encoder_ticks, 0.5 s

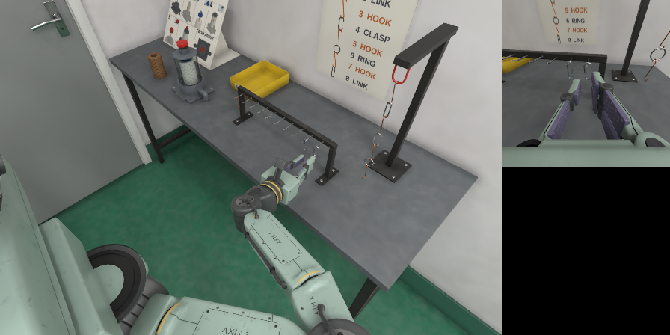R joints 62 104 -103 143 1 -65 -74, 755 85 118, 96 21 -18, 21 -98 0, 18. Torso joints 563. Base. Camera 316 -281 738, 38 54 -75, 78 -62 -5
2751,3235,875,3671,2064,1304,1212,18,563,0,0,2048

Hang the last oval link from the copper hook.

2591,3221,894,3623,2167,1119,1205,18,563,0,0,2048
